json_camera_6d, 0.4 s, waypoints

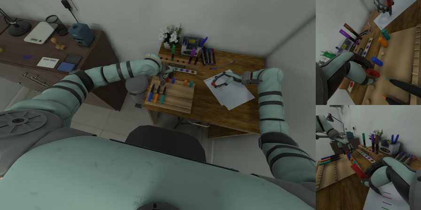R 316 -112 576, -67 53 52, -41 -85 33, 10, tips 13 28 105, 18 51 105, 4 50 105. L 58 -160 629, 3 35 94, -75 63 -21, 25, tips 12 -21 105, 20 -58 106, 6 -58 106. Base. Camera 577, -3 -35 -94
{"right": {"position": [0.316, -0.112, 0.576], "rotation": [-0.617, -0.015, -0.787, -0.406, -0.850, 0.335], "gripper": 0.010, "thumb": [0.013, 0.028, 0.105], "index": [0.018, 0.051, 0.105], "middle": [0.004, 0.050, 0.105]}, "left": {"position": [0.058, -0.160, 0.629], "rotation": [0.659, 0.697, -0.283, -0.752, 0.626, -0.208], "gripper": 0.025, "thumb": [0.012, -0.021, 0.105], "index": [0.020, -0.058, 0.106], "middle": [0.006, -0.058, 0.106]}, "base": [0.000, 0.000, 0.000]}

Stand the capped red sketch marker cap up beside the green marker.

{"right": {"position": [0.315, -0.117, 0.563], "rotation": [-0.615, -0.015, -0.788, -0.407, -0.850, 0.334], "gripper": 0.000, "thumb": [0.014, 0.039, 0.101], "index": [0.017, 0.044, 0.103], "middle": [0.004, 0.046, 0.104]}, "left": {"position": [0.058, -0.160, 0.629], "rotation": [0.661, 0.696, -0.282, -0.750, 0.628, -0.206], "gripper": 0.025, "thumb": [0.012, -0.020, 0.105], "index": [0.020, -0.058, 0.106], "middle": [0.006, -0.058, 0.106]}, "base": [0.000, 0.000, 0.000]}
